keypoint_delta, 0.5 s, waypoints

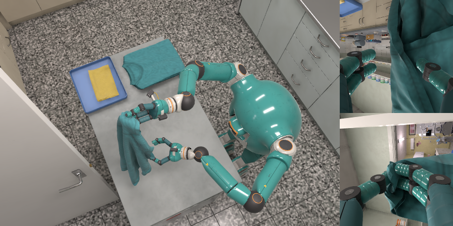R -152 1030 440, -86 -31 -40, -28 95 -13, 1, tips 0 -12 144, 12 6 144, -12 6 144. L -88 1477 452, -92 35 19, -20 0 -98, 59, tips 0 38 145, 12 -38 147, -12 -38 147. Base. Camera 1794, -1 92 40, 100 1 0

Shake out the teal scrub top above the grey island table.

R500501500498503500500495501t500522488i500487493m500487494 L463511495500498527504497501t500494500i500505500m500505500 B500500500
